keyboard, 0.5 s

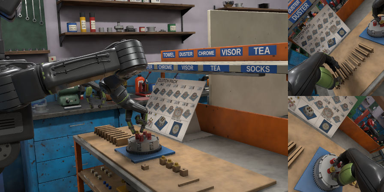R -40 293 1148, 1 100 0, 92 -1 40, 8, tips 13 31 124, 18 64 125, 7 44 68, -10 41 60, -22 41 54. L -241 227 1396, -1 100 -2, -97 -2 -26, 21, tips 15 -29 125, 24 -65 126, 6 -64 125, -10 -41 66, -21 -39 59. Base. Camera 398, -1 14 99, 100 5 0

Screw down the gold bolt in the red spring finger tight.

R> r2 w1 q18 index -2 -1 0 middle -1 -1 5 ring 0 0 3 little 0 0 2
